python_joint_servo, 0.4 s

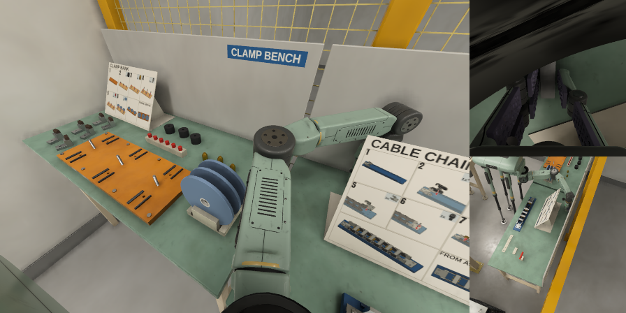R joints -21 100 87 76 82 93 153, 808 -189 27, 3 -2 -100, -48 -88 0, 22. Torso joints 611. Base. Head 25 40. Camera 233 36 490, 69 32 -64, 42 -91 0
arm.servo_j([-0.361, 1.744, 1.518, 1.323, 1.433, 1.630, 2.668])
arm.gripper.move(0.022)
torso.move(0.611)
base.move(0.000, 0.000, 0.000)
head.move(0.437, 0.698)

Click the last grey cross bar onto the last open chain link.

arm.gripper.move(0.008)
